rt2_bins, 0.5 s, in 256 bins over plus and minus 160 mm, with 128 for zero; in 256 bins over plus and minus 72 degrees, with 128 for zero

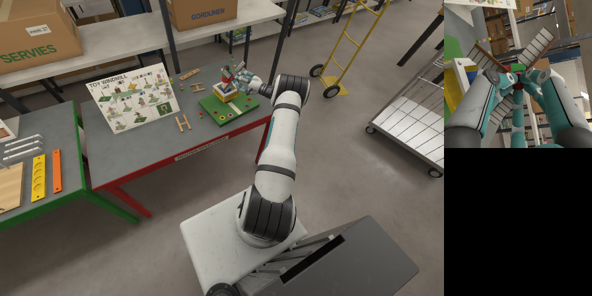R 755 -332 243, 88 47 -1, 44 -81 38, 15, tips 0 -14 146, 16 -4 146, 12 12 147, -9 13 145, -16 -7 146. Base. Camera 6 151 888, 49 -25 -83, -46 -89 0

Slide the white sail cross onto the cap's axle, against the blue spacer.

0 129 128 128 128 128 128 255 129 129 126 128 128 128 129 129 129 128 128 128 128 128 128 128 128 128
